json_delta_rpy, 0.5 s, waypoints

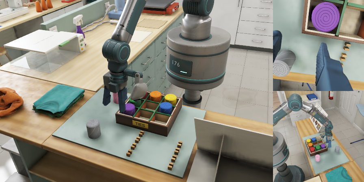R 648 62 113, -1 0 -100, -23 97 0, 64. Base. Camera 1172 685 703, -59 -60 -53, -70 72 -4

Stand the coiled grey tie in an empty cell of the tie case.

{"arm": {"position": {"x": 96.1, "y": -25.4, "z": -8.9}, "rotation": {"roll": 0.0, "pitch": -0.1, "yaw": 14.0}}, "base": {"forward": 0.3, "left": -0.1, "turn_left": 0.0}}
